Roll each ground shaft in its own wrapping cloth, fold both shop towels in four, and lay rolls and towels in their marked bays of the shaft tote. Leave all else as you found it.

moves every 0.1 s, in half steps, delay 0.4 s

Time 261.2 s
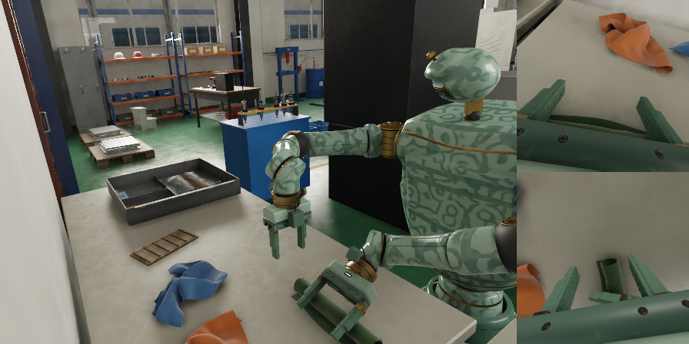C519 R511617434500600500584500554068e523567506 L522633394424545452447501585100e601576366

hold
hold
hold
L501502502
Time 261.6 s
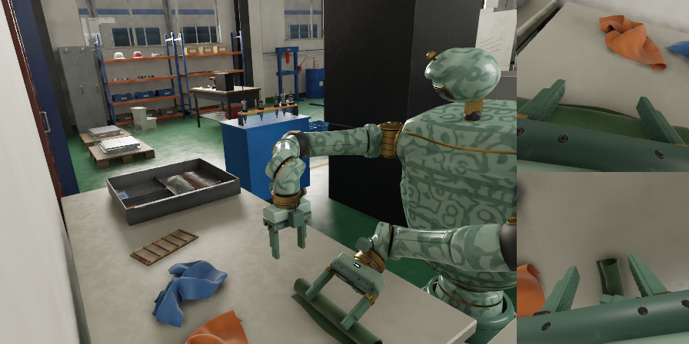C519 R511617434500600500584500554068e523567506 L528629397424545452447501585100e602575365

L503506503
L505508502
L505508502
L503506503
L503504503
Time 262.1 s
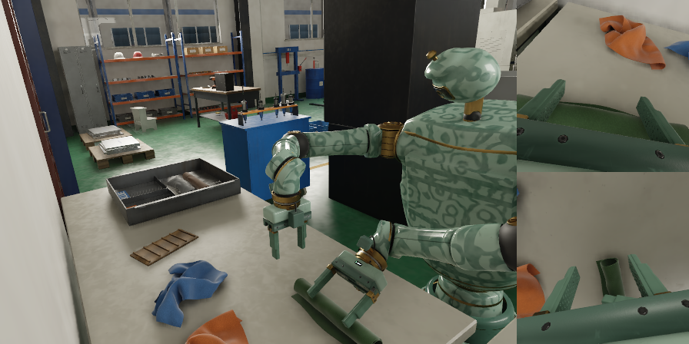C519 R511617434500600500584500554068e523567506 L528629398424545452447501585100e602576365

L503502501
L503504501
L503504501
L503504503
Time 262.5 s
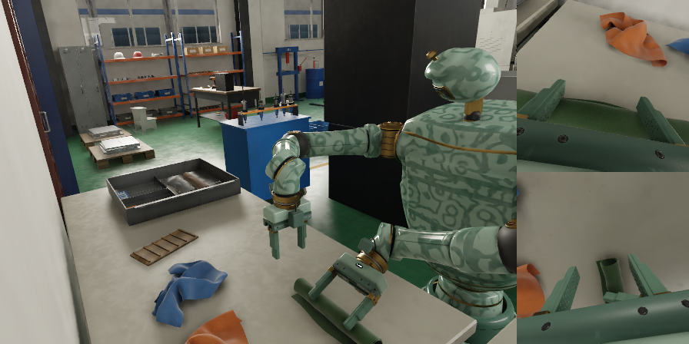C519 R511617434500600500584500554068e523567506 L529631398425545452447501585100e602577365

L500498500
L500498500
hold
hold
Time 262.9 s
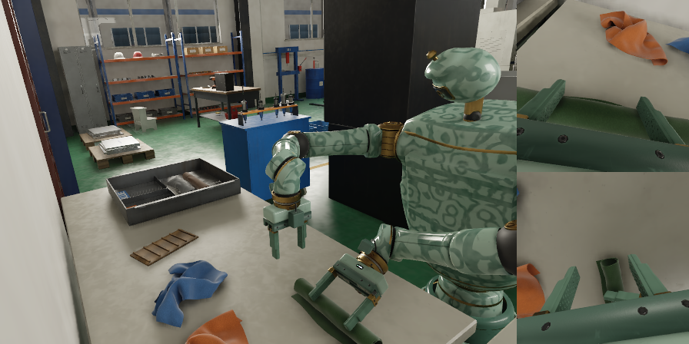C519 R512617434500600500584500554068e523567506 L529632398424544452447501585100e602577366

hold
hold
hold
L503500501
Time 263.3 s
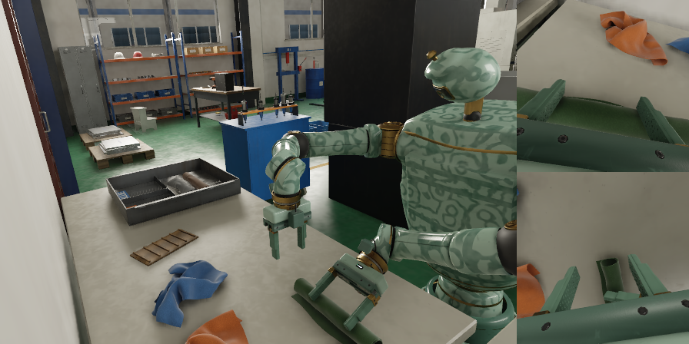C519 R511617434500600500584500554068e523567506 L529632398425545452447501585100e602577366

L500502500
L494504496
L488506492
L486508492
L488508492
L488510492
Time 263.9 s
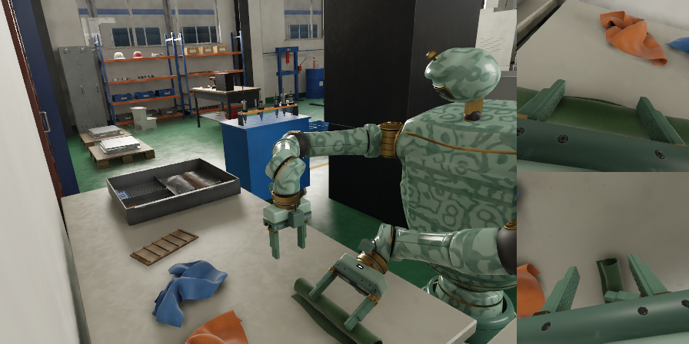C519 R512617434500600500584500554068e523567506 L529632398424544452447501585100e602577366

L488510492
L488510492
L488510492
L488510492
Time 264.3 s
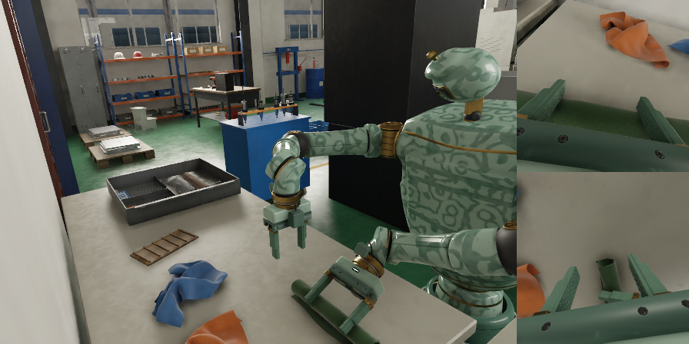C519 R512617434500600500584500554068e523567506 L526633396424544452447501585100e602578366

L488510492
L486512492
L489510494
hold
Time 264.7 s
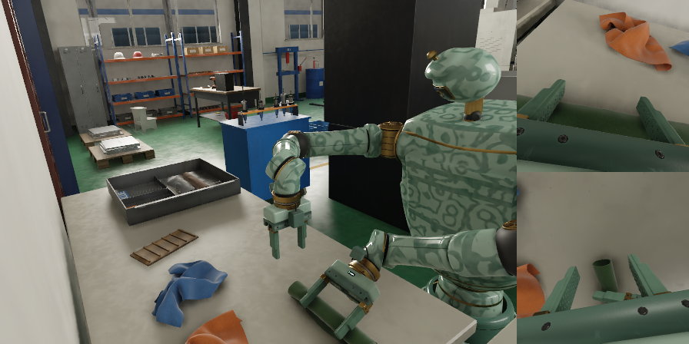C519 R512617434500600500584500554068e523567506 L523634395424544452447500585100e602578366

hold
hold
L500502500500500500500
hold
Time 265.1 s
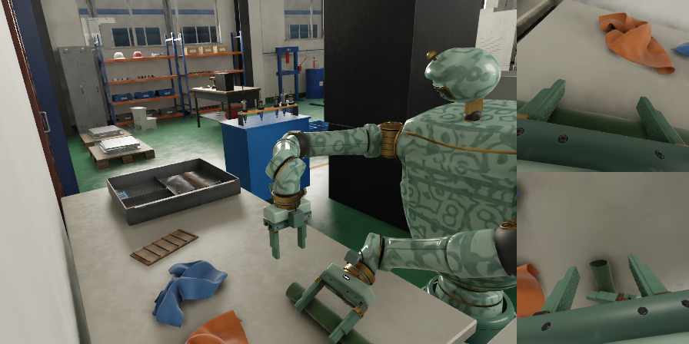C519 R512617434500600500584500554068e523567506 L520634393424544452446501584100e601578367

hold
L500500500
L497498499
L497494499
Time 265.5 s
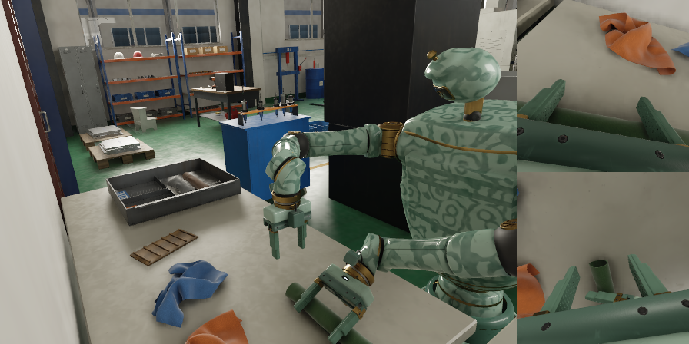C519 R512617434500600500584500554068e523567506 L520635392424544452446500584100e601578367

L497488499
L499482498
L500486500
hold
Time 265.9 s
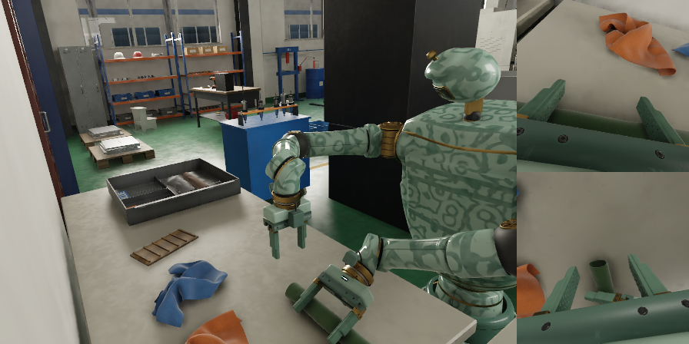C519 R511617434500600500584500554068e523567506 L520634392425544452446501584100e601578367

hold
hold
R502498499500500500496 L508488499501500497505
L516474498
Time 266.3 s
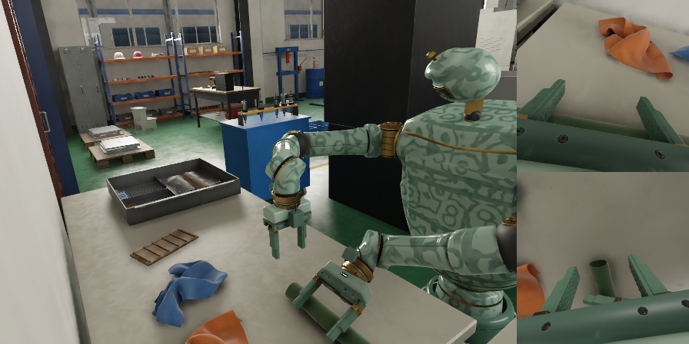C519 R511617434500600500584500554068e523567506 L519632392424544452446501584100e601576366

L526460494503502497500
R501500502 L531454492504502494500
L539454485505500492500
R502498499 L543458479505498492500
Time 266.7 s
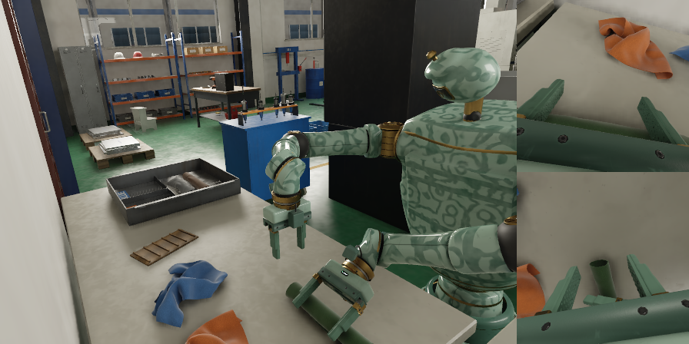C519 R511617434500600500584500554064e523567505 L520630392425545452447501584105e602576366

R503498497 L547462471505500492500
R504498494 L548464464505500492500
R504500494 L553468458505500492500e550462462
R505500492 L553472454503498492500
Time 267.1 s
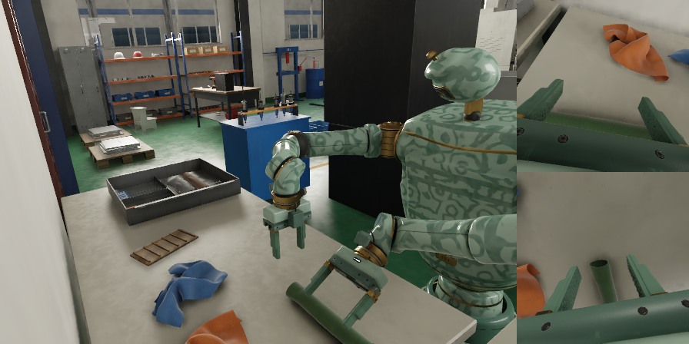C519 R511617434500600500584500554064e523567506 L527622389427550454447500585105e606569360

R505498490 L554474451505498492500
R506498487 L555474449505500492500
R507498484 L554474451505500492500
R509498484 L553472454505500492500
